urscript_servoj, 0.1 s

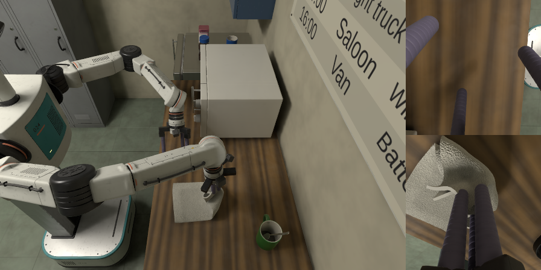R joints 111 22 56 61 92 88 93, 780 -186 963, 9 1 -100, 100 4 9, 12. L joints 85 40 93 97 -55 -75 -1, 622 18 930, 2 -52 -85, -97 -22 12, 110. Torso joints 704. Camera 725 -676 1842, 1 66 -75, 100 -1 0
servoj([1.9413, 0.3888, 0.9719, 1.0727, 1.6070, 1.5288, 1.6219]) # right
rq_move(229) # right
servoj([1.4865, 0.7025, 1.6273, 1.6999, -0.9641, -1.3104, -0.0225]) # left
rq_move(13) # left
set_torso([0.704])

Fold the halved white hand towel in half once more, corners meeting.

servoj([1.9045, 0.3688, 0.9772, 1.0242, 1.6042, 1.4976, 1.6182]) # right
rq_move(240) # right
